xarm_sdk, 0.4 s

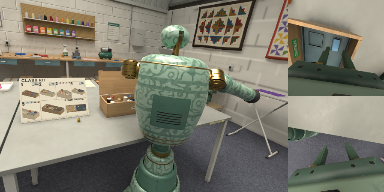R 378 -343 992, 0 -1 -100, 87 -50 0, 55. L 538 83 920, 0 0 -100, -80 -59 0, 40. Base. Camera -860 78 1368, 95 7 -31, 11 -99 10
right.set_servo_cartesian([377.9, -342.9, 992.1, 179.9, 0.6, 59.9])
right.set_gripper_position(428)
left.set_servo_cartesian([538.4, 82.8, 920.5, -179.9, -0.2, -53.6])
left.set_gripper_position(307)
base.move(0.0, 0.0, 0.0)

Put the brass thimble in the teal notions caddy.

right.set_servo_cartesian([377.9, -342.7, 992.1, 179.9, 0.6, 59.9])
left.set_servo_cartesian([539.0, 82.9, 949.8, -180.0, -0.1, -53.6])
base.move(0.1, -0.1, 0.0)
